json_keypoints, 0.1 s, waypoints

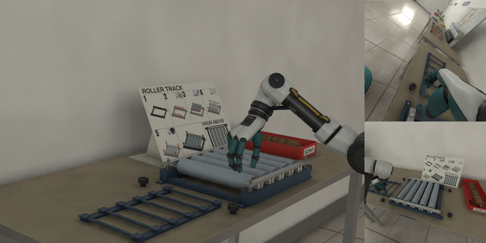R 507 -205 128, 0 0 -100, 41 91 0, 49, tips 15 15 124, 24 79 125, 6 79 126, -10 40 66, -21 39 59. Base. Camera 90 1221 532, 39 -90 -19, -91 -40 5
{"arm": {"points": [507.8, -204.3, 248.2, 493.3, -236.1, 128.4, 521.6, -173.2, 128.1], "thumb": [14.9, 14.9, 124.4], "index": [23.7, 78.9, 125.4], "middle": [5.8, 78.9, 125.6], "ring": [-10.1, 40.3, 66.1], "little": [-21.4, 38.6, 59.3]}, "base": [0.0, 0.0, 0.000]}

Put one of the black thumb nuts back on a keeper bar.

{"arm": {"points": [517.0, -156.5, 202.2, 514.4, -191.1, 82.3, 519.2, -122.4, 82.2], "thumb": [15.0, 15.1, 124.3], "index": [23.7, 79.1, 125.3], "ring": [-10.2, 40.3, 65.5], "little": [-21.0, 38.7, 58.7]}, "base": [0.0, 0.2, 0.001]}
